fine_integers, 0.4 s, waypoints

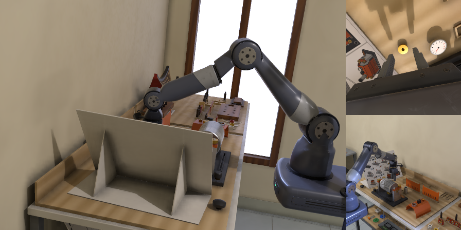R 626 105 67, 0 0 -100, -32 -95 0, 46. Base. Camera 350 1411 634, 15 -95 -28, -98 -18 9
62638,10513,6697,30967,-5138,-30,4633,0,0,0

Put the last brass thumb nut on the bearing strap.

62672,10463,2792,31045,-4585,-48,4633,-4,-14,0
